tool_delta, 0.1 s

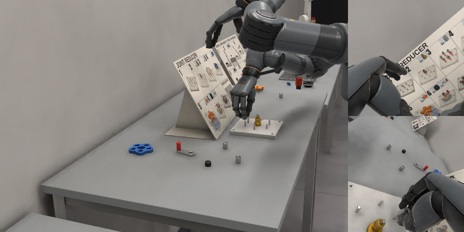R 237 489 1517, 0 100 -4, -68 -3 -73, 7, tips 17 34 123, 24 58 124, 6 57 124, -13 42 57. L 177 239 1525, 0 100 0, 91 0 -40, 96, tips 17 13 122, 29 -106 123, 6 -107 125, -18 -107 121. Camera 1373, -1 31 95, 100 3 0

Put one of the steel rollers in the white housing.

R502498505500500500493t502511496i499493497m500495498r500499500
